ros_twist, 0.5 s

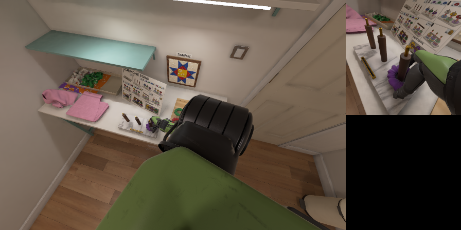R 424 -291 806, 28 30 -91, 73 -68 0, 85, tips 15 -3 124, 24 96 126, 6 97 125, -10 43 55. Base. Head -58 60. Camera 85 -57 1640, 26 -42 -87, -85 -53 0

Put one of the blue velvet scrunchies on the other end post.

twist: {linear: {x: 0.000, y: 0.000, z: 0.000}, angular: {x: 0.00, y: 0.00, z: 0.00}}
gripper: {position: 0.096}
thumb: {thumb_x: 0.001, thumb_y: -0.017, thumb_z: -0.002}
index: {index_x: 0.001, index_y: 0.015, index_z: -0.002}
middle: {middle_x: 0.000, middle_y: 0.013, middle_z: 0.000}
ring: {ring_x: 0.000, ring_y: -0.006, ring_z: 0.017}
cmd_vel: {linear: {x: 0.000, y: 0.000}, angular: {z: 0.000}}
head: {pan: 0.00, tilt: 0.00}
